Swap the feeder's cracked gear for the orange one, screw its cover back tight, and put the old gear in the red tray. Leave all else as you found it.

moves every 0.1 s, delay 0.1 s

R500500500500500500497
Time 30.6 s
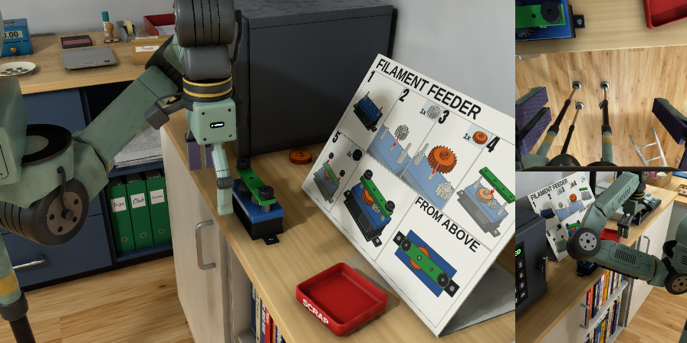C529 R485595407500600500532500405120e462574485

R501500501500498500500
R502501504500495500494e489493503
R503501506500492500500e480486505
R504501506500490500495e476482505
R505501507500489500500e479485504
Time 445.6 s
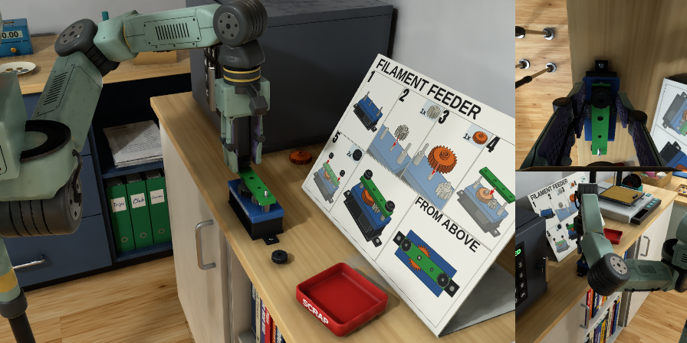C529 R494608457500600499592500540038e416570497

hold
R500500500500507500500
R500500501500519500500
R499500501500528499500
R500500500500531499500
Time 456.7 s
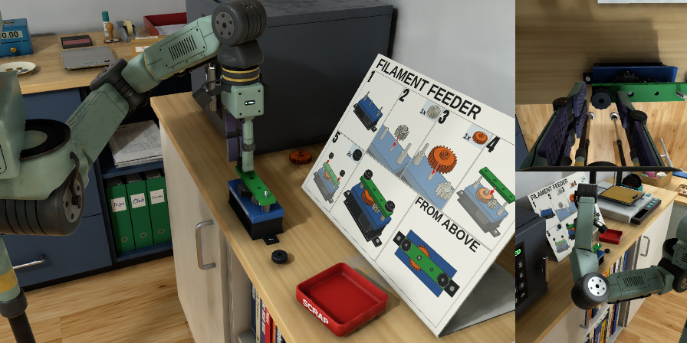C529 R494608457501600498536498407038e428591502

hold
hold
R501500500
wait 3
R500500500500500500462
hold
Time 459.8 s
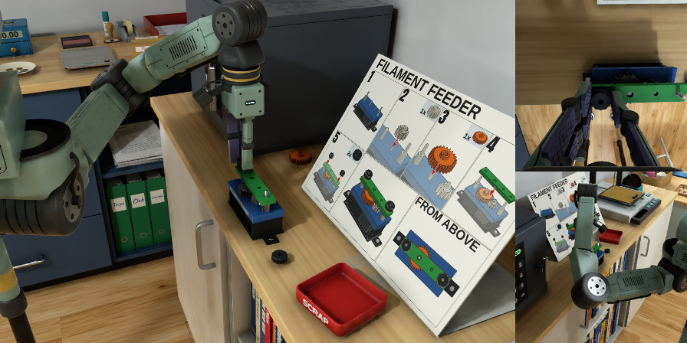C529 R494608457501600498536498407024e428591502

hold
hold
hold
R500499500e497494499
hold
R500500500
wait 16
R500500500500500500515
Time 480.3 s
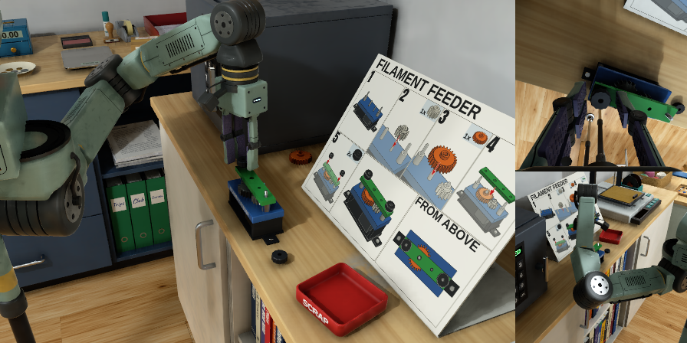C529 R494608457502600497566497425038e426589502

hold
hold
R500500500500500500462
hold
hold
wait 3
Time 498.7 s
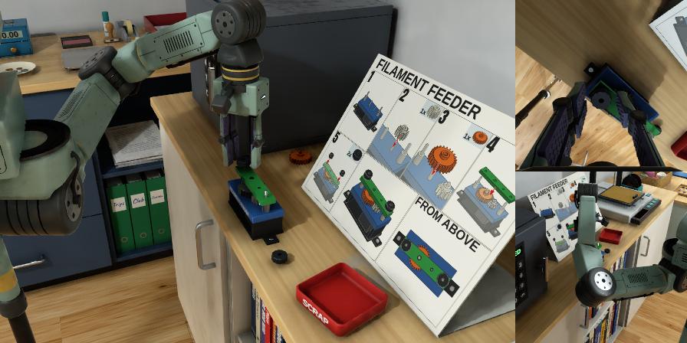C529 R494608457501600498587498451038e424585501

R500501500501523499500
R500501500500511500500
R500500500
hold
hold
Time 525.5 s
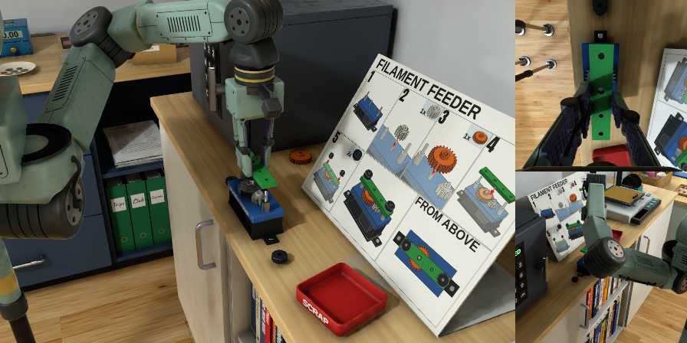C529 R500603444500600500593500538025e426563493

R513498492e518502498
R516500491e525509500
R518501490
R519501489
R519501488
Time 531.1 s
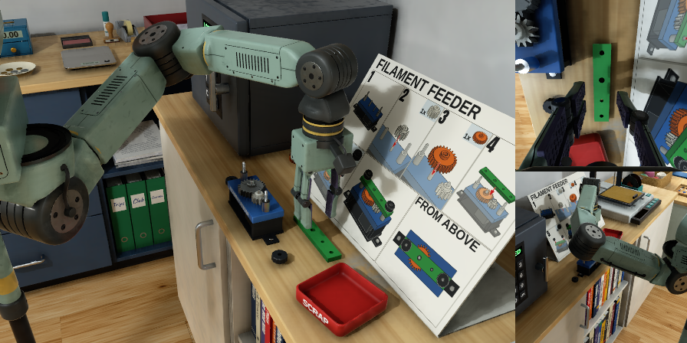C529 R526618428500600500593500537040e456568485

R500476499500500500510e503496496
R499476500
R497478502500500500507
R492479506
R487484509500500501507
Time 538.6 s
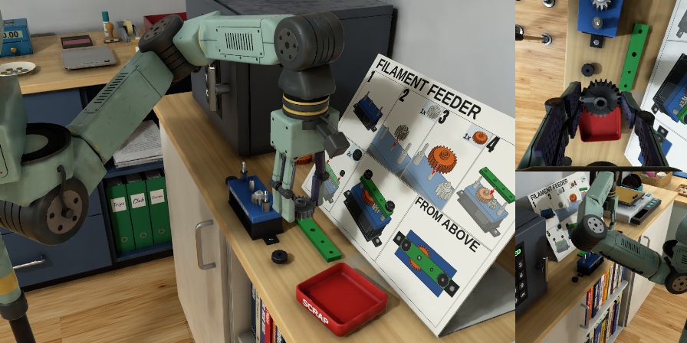C529 R518604412500600500585500553050e461564480

R514500473500496499500
R514501474500496499500e525507483
R515501475500496499500e528512482
R515503476500496500500
R514503476500496500500
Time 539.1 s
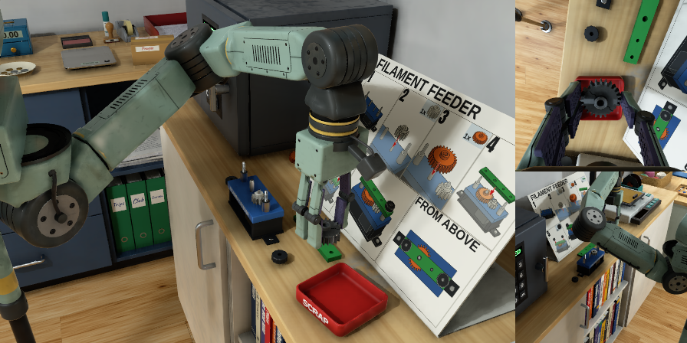C529 R526604398500600500581500559050e474566470

R513507477
R511512482
R507517489499500499500
R503520496
R501520499
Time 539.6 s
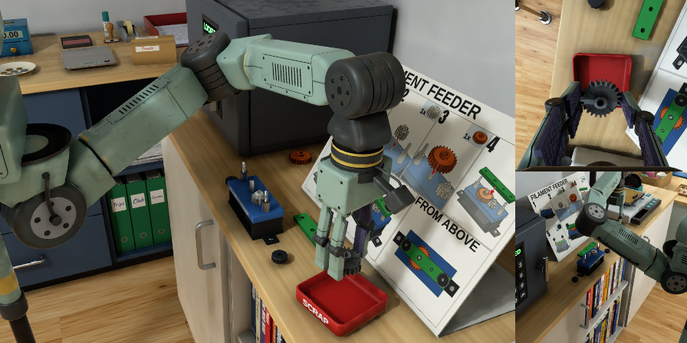C529 R531611388500600500579500562050e482567462

R500518501
R500515501
R500512500
R500508500
hold
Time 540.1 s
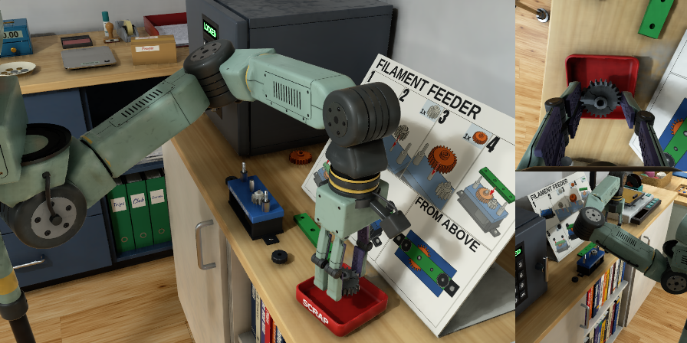C529 R532619388500600500579500561050e483571463

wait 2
R500500500
R500502500
R500504500
R500505500
R499505500
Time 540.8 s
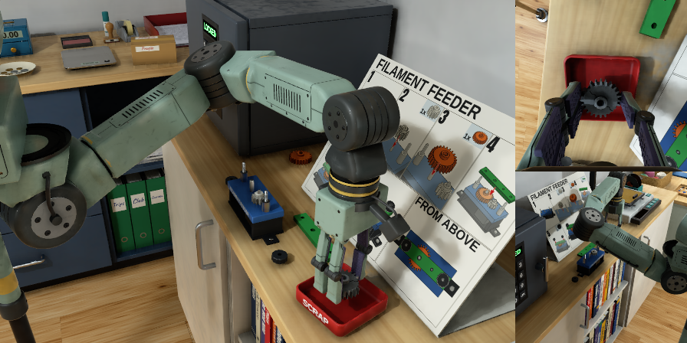C529 R532620388500600500579500562050e483571464

R499506500
R500506501
R500506501
R500506501
R500506501
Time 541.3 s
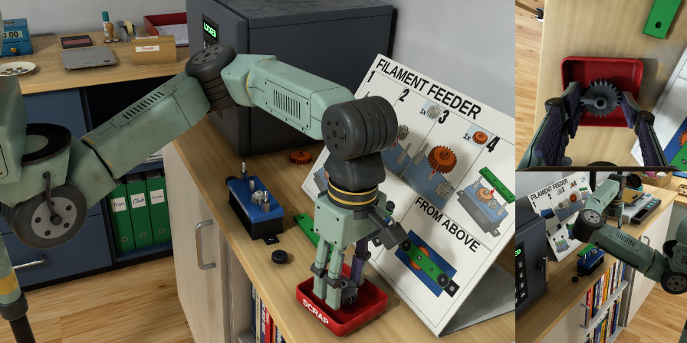C529 R531623389500600500579500561050e483573464

R500506500
R500506499
R500505499
R500505500
R500505500
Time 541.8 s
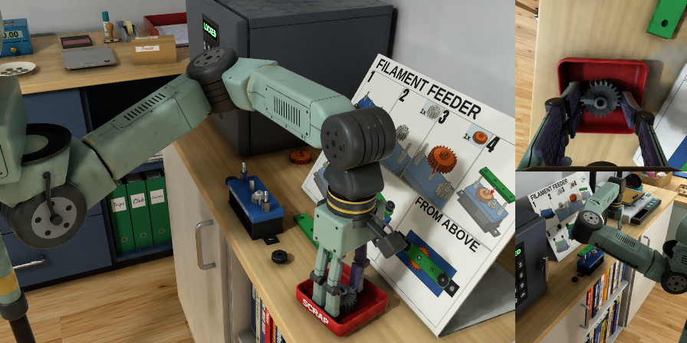C529 R531627388500600500579500562050e484574465

R500505501
R500506501
R500500500
hold
hold
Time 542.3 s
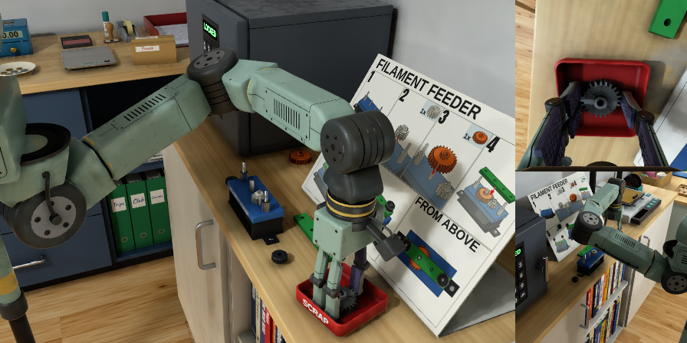C529 R531628389500600500579500562050e484575465

hold
hold
hold
R500500500500500500515
R500500501500500500509
hold
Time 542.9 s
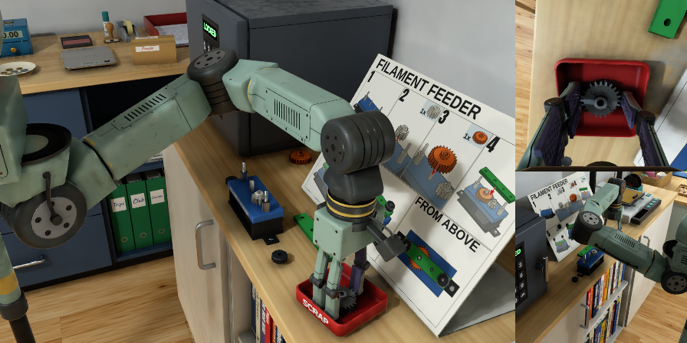C529 R531628389500600500579500562054e484575465

R500500500
hold
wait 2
R500493500
R500486500
R500481501
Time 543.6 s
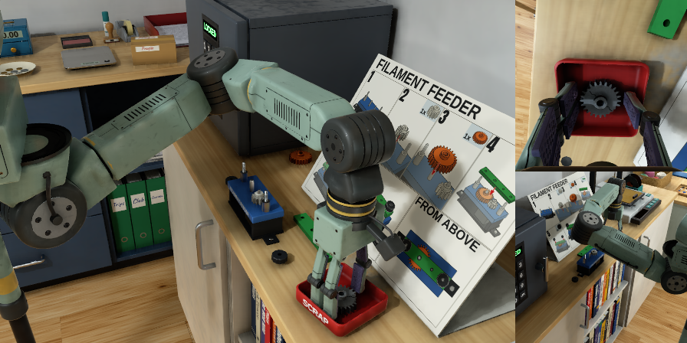C529 R531627389500600500579500562059e483574465

R500479501
R499479501
R499478501
R499476504500502500500
R499474508500503501504
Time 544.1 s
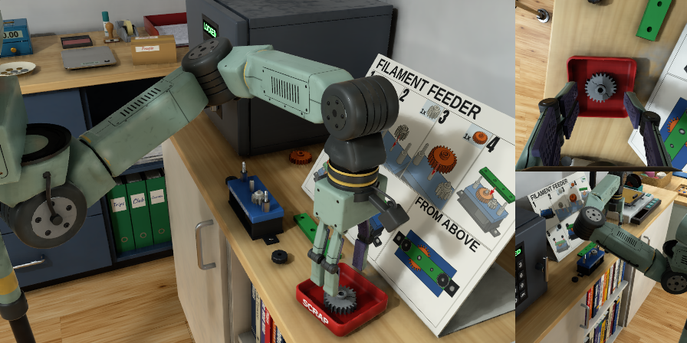C529 R531616389500600500579500562059e482569464

R498476516500505500500
R497480522500507500500
R496486528501508500500
R496491530501508500500
R496494533500507500500
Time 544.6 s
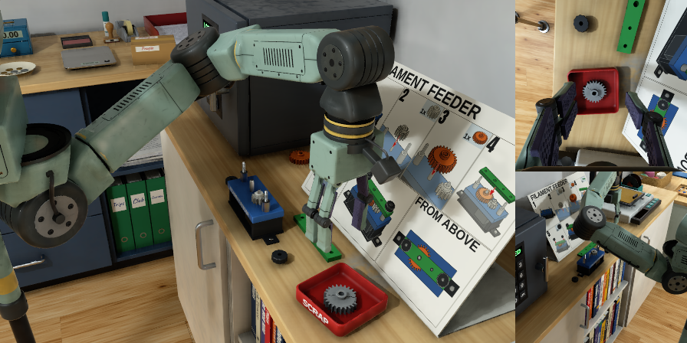C529 R530604399500600500585500553063e477566468

R495495535500508501500
R494496535500508501500
R495495535501508500505
R494495536501508500500
R494495535500509500500
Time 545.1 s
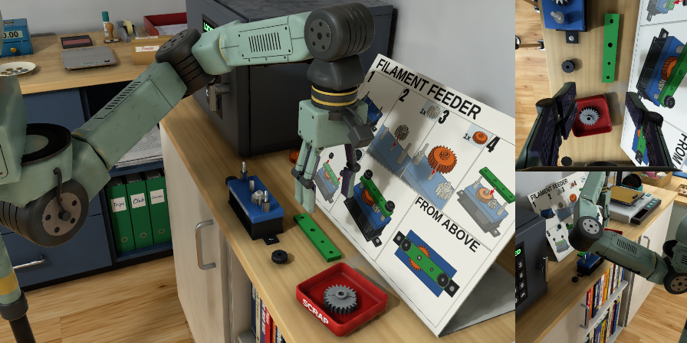C529 R527601417500600500592500539064e467570479

R493496536500509500500e476498515
R492498535501508500500e474494513
R492498534501508500500
R493499534500508501500
R495500533500508501503e479496509
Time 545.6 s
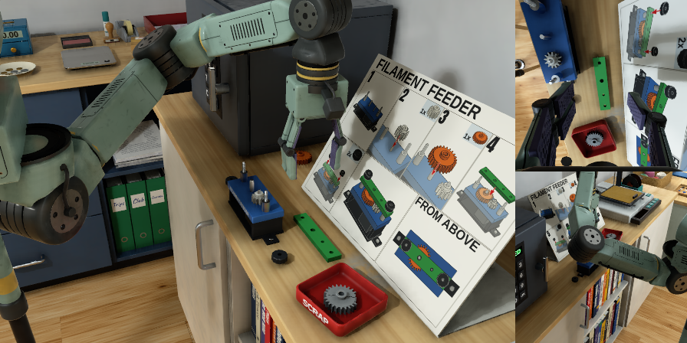C529 R523599437501600500597499524068e455571487

R496501533501507500500e477492507
R496501532501507500500
R497502532500507500500
R497501531500507500503e484500506
R496501529500507500495e481492503
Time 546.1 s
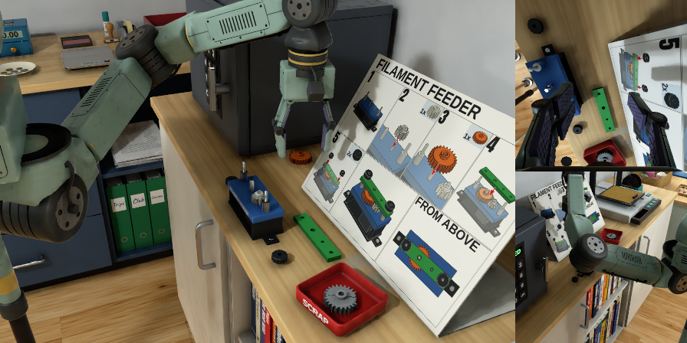C529 R521600455500600500600500510071e446572492

R495500526501506500500
R495501523501505500500
R496501521500505500500
R496500519500503500500
R497500516
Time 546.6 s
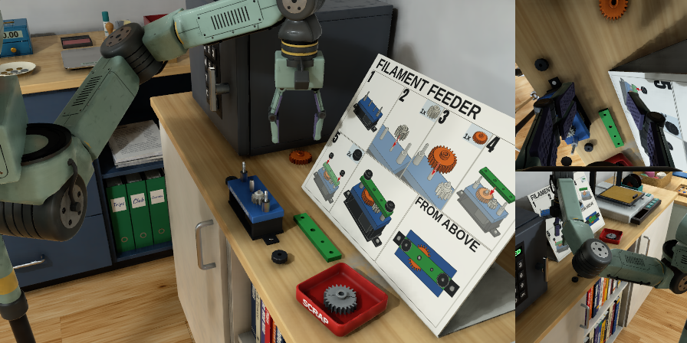C529 R519600469500600500600500498066e438572494

R498500514
R499500509
hold
R500500500
hold
hold
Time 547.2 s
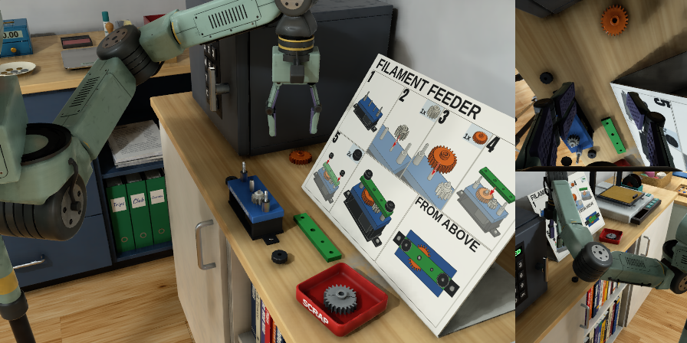C529 R518600474500600500600500498066e436572495

R500500501
R499500503 B500498500
R499500504 B500496500
R499500504 B500494500
R498500506 B500493500
R497500508 B500492500
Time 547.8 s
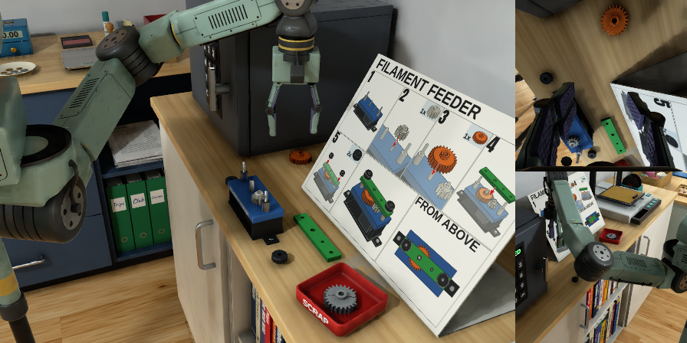C529 R518600475500600500600500498066e436573494

R497500508 B500491500
R497500510 B500490500
R497500511 B500489501
R496500512 B500487501
R495500513 B500486500
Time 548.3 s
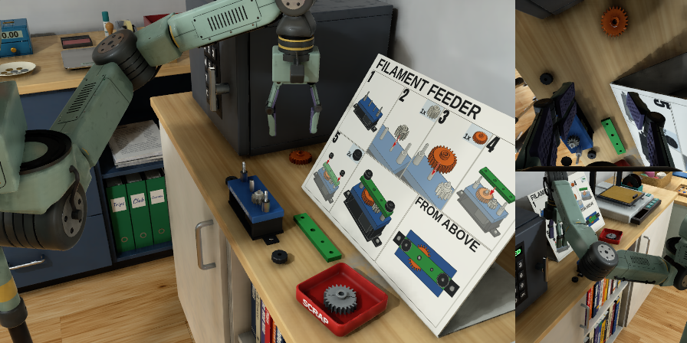C529 R518600475500600500600500498066e436573490

R495500513 B500485500
R495500513 B500485500
R495501515 B500484500
R495500515 B500484500
R495500516 B500484501
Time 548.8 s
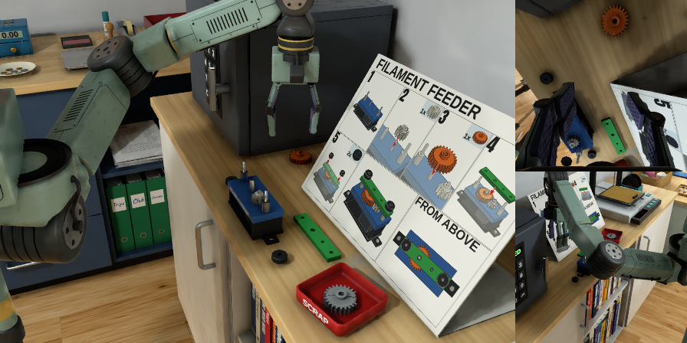C529 R518600475500600500600500498066e435574483

R495500516 B500484501
R494500516 B500483500
R495500515 B500483500
R495500515 B500483500
R495500515 B500484500
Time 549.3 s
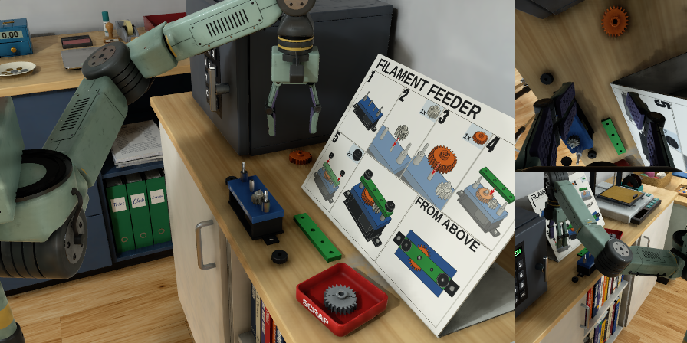C529 R518600475500600500600500498066e435575476

R495500514 B500485500
R495500514 B500485501
R495500513 B500486501
R495500513 B500486500
R496500512 B500487500
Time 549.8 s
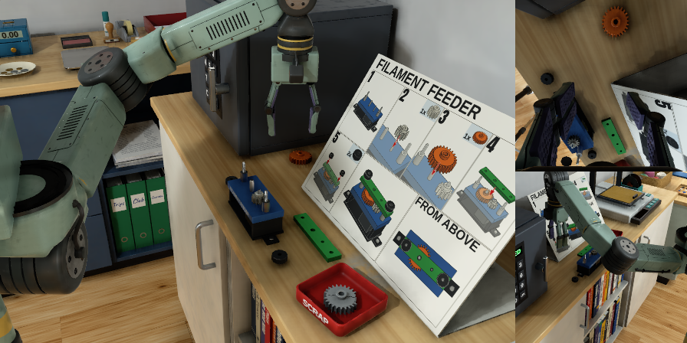C529 R517600475500600500600500498066e435576468

R497500510 B500489500
R497500510 B500490500
R497500509 B500491500
R497500507 B500492500
R498500505 B500494500
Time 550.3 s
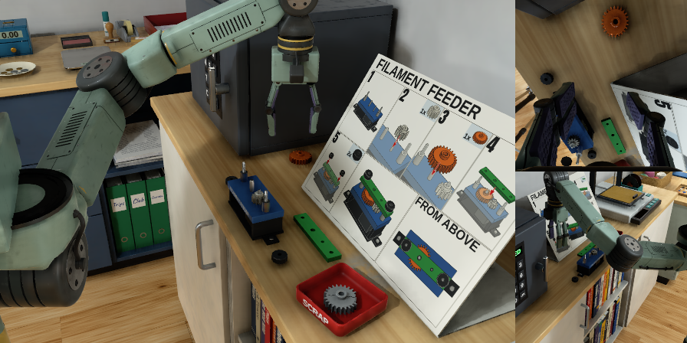C529 R517600475500600500600500498066e436576463

R499500504 B500495500
R499500503 B500496500
R499500502
hold
hold
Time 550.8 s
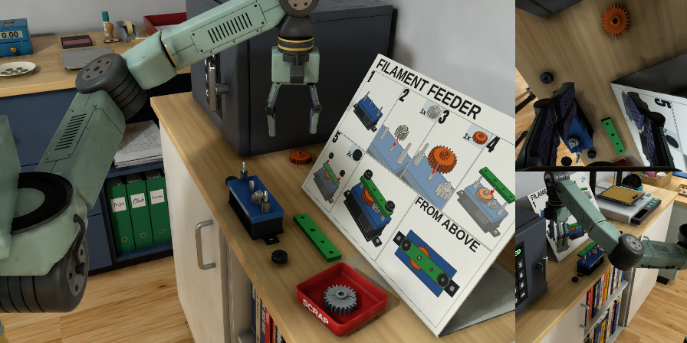C529 R517600475500600500600500498066e436576460

hold
hold
R501501503
R503502507500499500500e501494498
R503503510
R503502512500498500500e502493497
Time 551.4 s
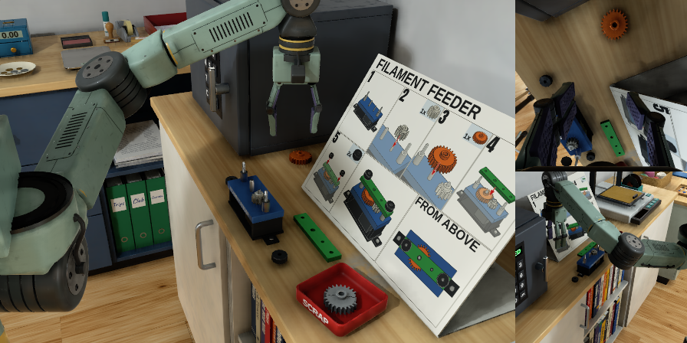C529 R518601477500600500600500499066e437575460

R504504514
R504504515500498500500
R504505516
R504504518501498500500
R504504519501498500500
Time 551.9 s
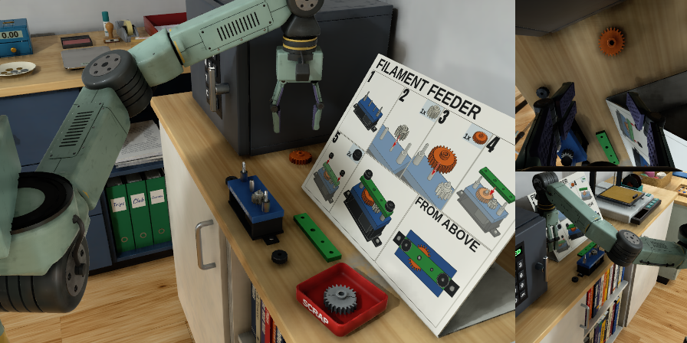C529 R520603485500600500600500502066e440574459

R505504519500498499500
R506505519500498499500
R505507519500497500500
R504510517
R503512516501498500500
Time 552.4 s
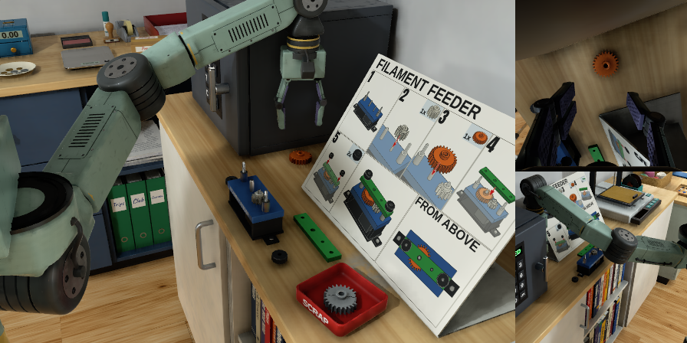C529 R523606495500600499600500507066e446576459

R503515512501498500500
R503518509
R502519505
R501519502500499500500
R500520501
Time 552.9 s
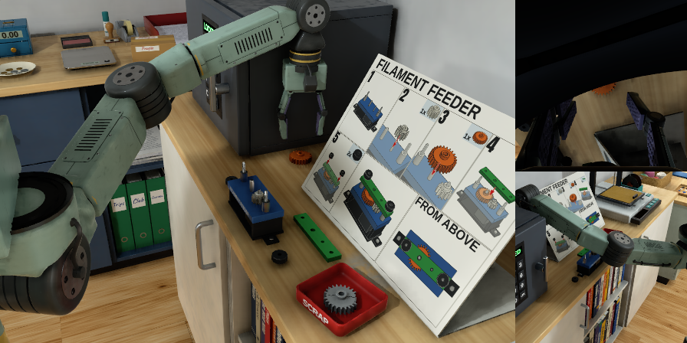C529 R524615500500600500600500508066e448580460

R500520501
R500518500
R500515500
R500514500
R500513500
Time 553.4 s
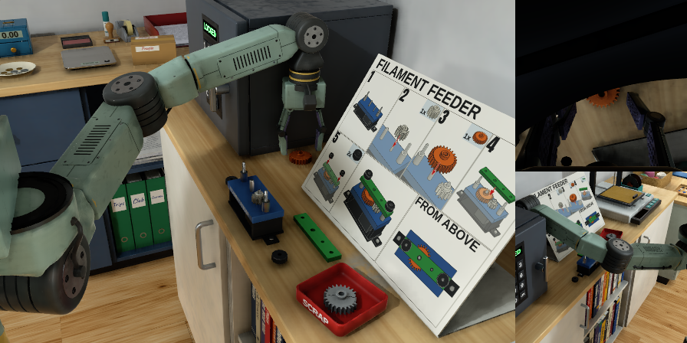C529 R524624500500600500600500509066e446585462

R500511500
R500509500
R500505501
hold
hold
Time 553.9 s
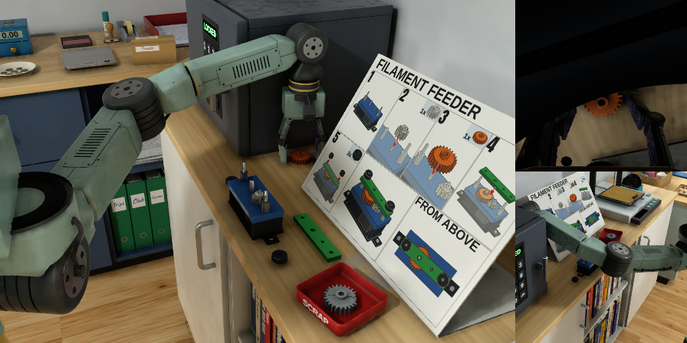C529 R524629500500600500600500509066e445587462

hold
R500500500500500500477
hold
hold
hold
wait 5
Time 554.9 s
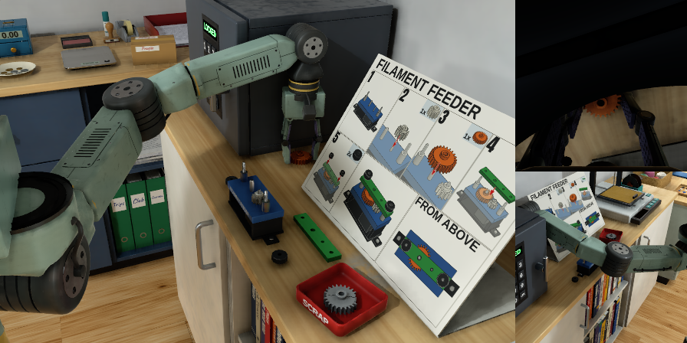C529 R524629500500600500600500509050e445587462

hold
R500500500500500500492
hold
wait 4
R500495500
R500490500
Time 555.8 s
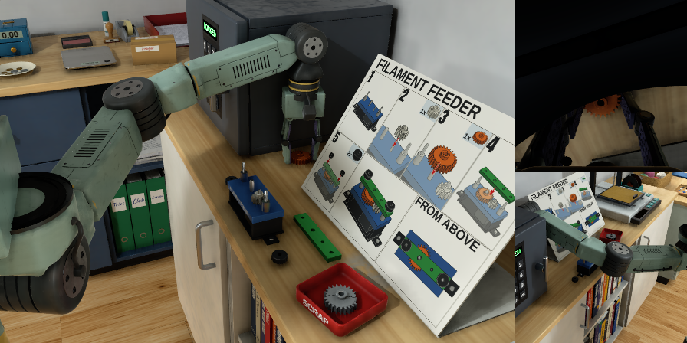C529 R524629500500600500600500509049e445587462

R500486501
R500485501
R500482500
R501481499
R501479499
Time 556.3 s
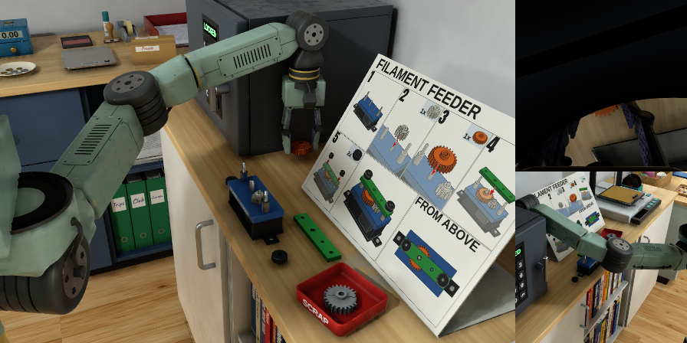C529 R524622501500600500600500509049e446584461

R501478500
R500478500
R499477498
R497476495
R495475492
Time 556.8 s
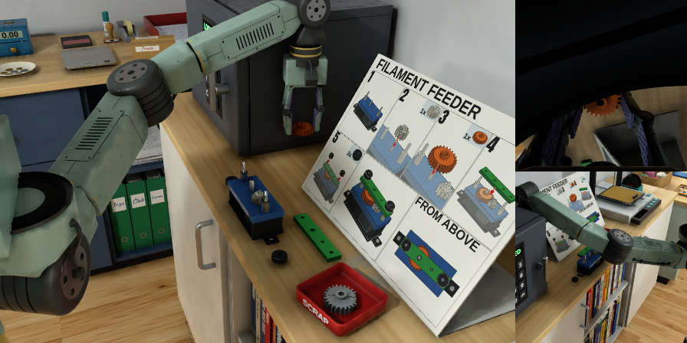C529 R524610500500600500600500509049e450578459

R493480487
R490487481500499500500
R489493477500497500500
R488497475499496500500
R488499474499495500500
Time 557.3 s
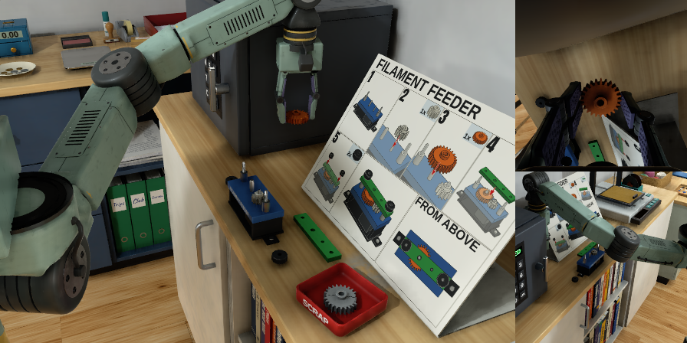C529 R520601492500600501599500511049e443573458

R488500473499494500500
R487500473499494500500
R487501473499494500500
R486501475499494501500
R486501475499495501500
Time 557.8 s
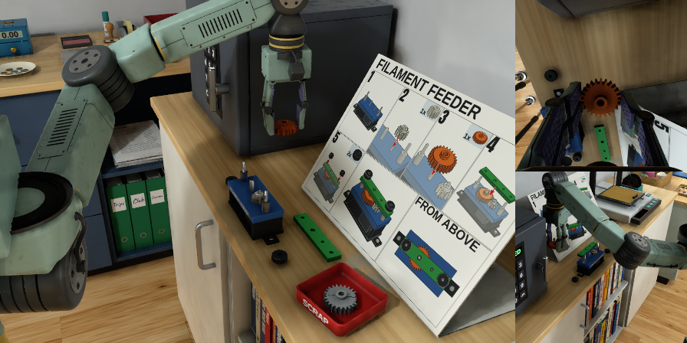C529 R513600477501600501598499522049e431572459

R486500474499495500500
R487499475499495500500
R488499476499494500500
R489500477499495500500
R489499478499495500500
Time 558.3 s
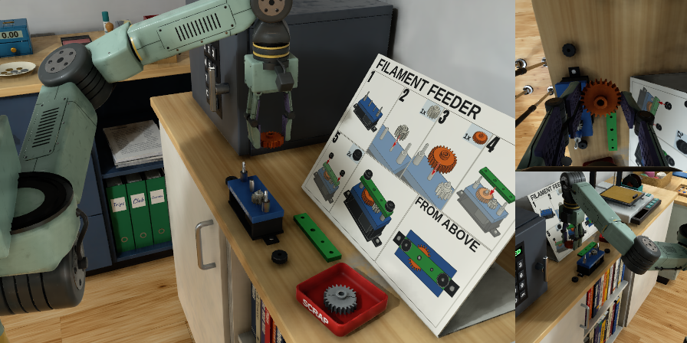C529 R506600464500600501595500531049e421571459

R489499480499495500500
R490501480
R491503482500498501500
R492505484
R493508485
